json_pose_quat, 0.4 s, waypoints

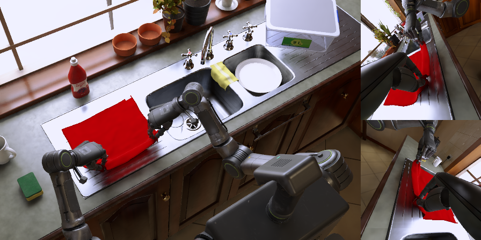R 657 8 230, 4 13 -99, 32 94 14, 0, tips 18 56 146, 19 73 149, 8 54 75, -12 51 66, -26 50 60. L 652 269 230, 3 -13 -99, -29 95 -13, 0, tips 18 -55 146, 19 -73 149, 8 -54 74, -12 -51 67, -26 -50 61. Camera -178 517 1675, 47 -35 -81, -56 -83 4
{"right": {"position": [0.657, 0.008, 0.230], "rotation": [0.011, 0.162, 0.984, 0.067], "gripper": 0.000, "thumb": [0.018, 0.056, 0.146], "index": [0.019, 0.073, 0.149], "middle": [0.008, 0.054, 0.075], "ring": [-0.012, 0.051, 0.066], "little": [-0.026, 0.050, 0.060]}, "left": {"position": [0.652, 0.269, 0.230], "rotation": [0.006, -0.149, 0.987, -0.066], "gripper": 0.000, "thumb": [0.018, -0.055, 0.146], "index": [0.019, -0.073, 0.149], "middle": [0.008, -0.054, 0.074], "ring": [-0.012, -0.051, 0.067], "little": [-0.026, -0.050, 0.061]}}

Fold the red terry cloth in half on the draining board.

{"right": {"position": [0.666, 0.008, 0.237], "rotation": [0.014, 0.180, 0.981, 0.073], "thumb": [0.023, 0.088, 0.129], "index": [0.025, 0.037, 0.131], "ring": [-0.012, 0.051, 0.067]}, "left": {"position": [0.661, 0.269, 0.237], "rotation": [0.009, -0.161, 0.984, -0.075], "thumb": [0.022, -0.087, 0.128], "index": [0.025, -0.037, 0.131], "middle": [0.008, -0.054, 0.075]}}
